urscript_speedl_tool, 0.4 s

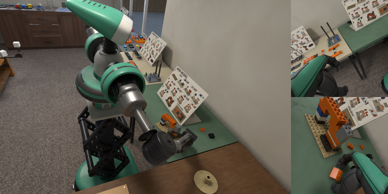R 330 863 645, 0 99 -12, 39 11 92, 51, tips 15 14 124, 24 79 125, 7 79 126, -10 40 66, -21 39 60. L -265 741 1298, 10 98 -14, -91 3 -41, 50, tips 15 -14 124, 24 -79 125, 7 -79 125, -10 -40 66, -21 -39 59. Base. Camera 884, 7 60 79, 99 -11 0

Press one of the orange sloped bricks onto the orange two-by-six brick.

speedl(in_tool([-0.001, 0.003, 0.005, 0.00, 0.00, 0.00]), a=5) # right
rq_move(121) # right
set_thumb([0.000, 0.000, 0.000]) # right
set_index([0.000, 0.000, 0.000]) # right
set_middle([0.000, 0.000, 0.000]) # right
set_ring([0.000, 0.000, 0.000]) # right
set_little([0.000, 0.000, 0.000]) # right
speedl(in_tool([0.000, 0.000, 0.000, 0.00, 0.00, 0.00]), a=5) # left
rq_move(122) # left
set_thumb([0.000, 0.000, 0.000]) # left
set_index([0.000, 0.000, 0.000]) # left
set_middle([0.000, 0.000, 0.000]) # left
set_ring([0.000, 0.000, 0.000]) # left
set_little([0.000, 0.000, 0.000]) # left
set_base([0.000, 0.000, 0.000])
